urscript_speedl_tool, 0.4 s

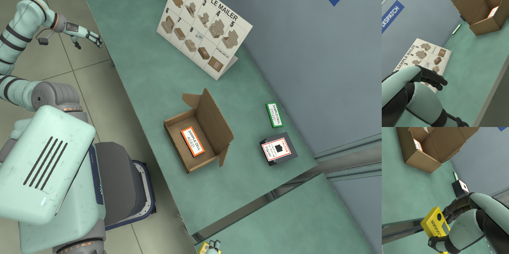R 165 832 -153, 16 99 5, 47 -12 87, 35, tips 13 16 104, 18 63 105, 4 63 105. L -313 778 598, 16 99 5, -98 16 -10, 70, tips 13 2 105, 18 -80 105, 3 -80 105. Base. Camera 971, 12 94 33, 99 -12 0

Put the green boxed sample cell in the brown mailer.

speedl(in_tool([0.002, 0.000, -0.001, 0.00, 0.00, 0.00]), a=5) # right
rq_move(192) # right
set_thumb([0.000, 0.000, 0.000]) # right
set_index([0.000, 0.000, 0.000]) # right
set_middle([0.000, 0.000, 0.000]) # right
speedl(in_tool([-0.001, 0.002, 0.000, 0.00, 0.00, 0.00]), a=5) # left
rq_move(35) # left
set_thumb([0.000, 0.000, 0.000]) # left
set_index([0.000, 0.000, 0.000]) # left
set_middle([0.000, 0.000, 0.000]) # left
set_base([-0.048, 0.142, -0.623])
